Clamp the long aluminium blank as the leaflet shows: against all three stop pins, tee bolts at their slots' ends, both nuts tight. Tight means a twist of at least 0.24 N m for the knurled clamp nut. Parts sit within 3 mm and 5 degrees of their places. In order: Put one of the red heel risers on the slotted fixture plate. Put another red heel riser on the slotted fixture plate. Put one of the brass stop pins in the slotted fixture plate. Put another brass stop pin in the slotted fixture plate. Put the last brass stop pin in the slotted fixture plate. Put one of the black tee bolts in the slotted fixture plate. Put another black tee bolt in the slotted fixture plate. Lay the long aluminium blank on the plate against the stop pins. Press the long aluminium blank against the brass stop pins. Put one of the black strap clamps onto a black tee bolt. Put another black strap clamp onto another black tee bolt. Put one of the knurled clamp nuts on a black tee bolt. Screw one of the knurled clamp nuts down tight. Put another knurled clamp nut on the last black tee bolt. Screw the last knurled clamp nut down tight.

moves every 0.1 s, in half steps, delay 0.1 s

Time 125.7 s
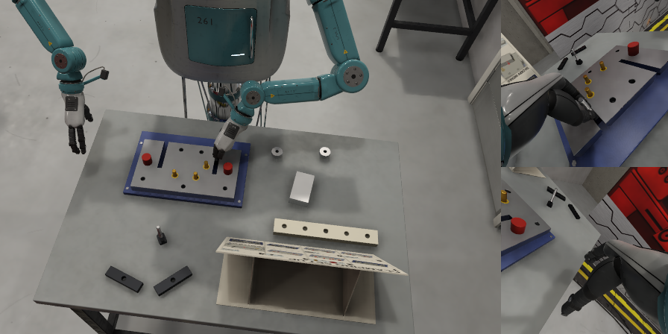C557 R388763450500600500497500400096t515488623i521606624m504606625e352675523 L485777444475597508535501594000t516464624i516445626m506455563e579723476

L498500489
L498500489
L500500490
L501500488
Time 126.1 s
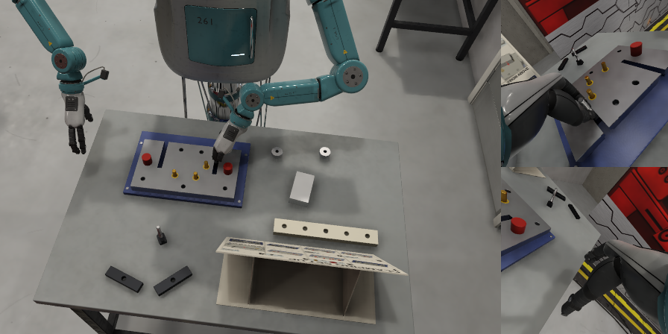C557 R388763450500600500497500400096t515488623i521606624m504606625e352675523 L485777442476597508535501594000t516464624i516445626m506455563e578722475

L499500487
L498500489
L498500489
L498500489
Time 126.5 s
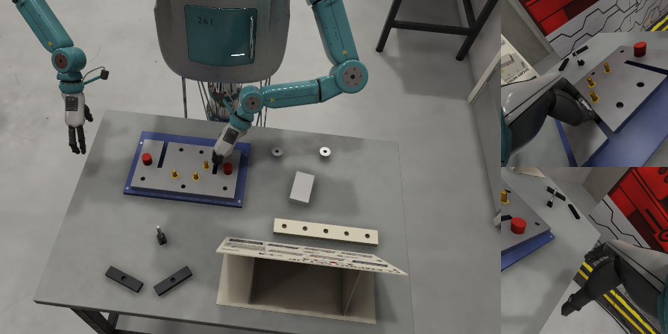C557 R388763450500600500497500400096t515488623i521606624m504606625e352675523 L485777440475597508535501594000t516464624i516445626m506455563e577722474

L498500489
L498500489
L498500489
L498498489t500492497
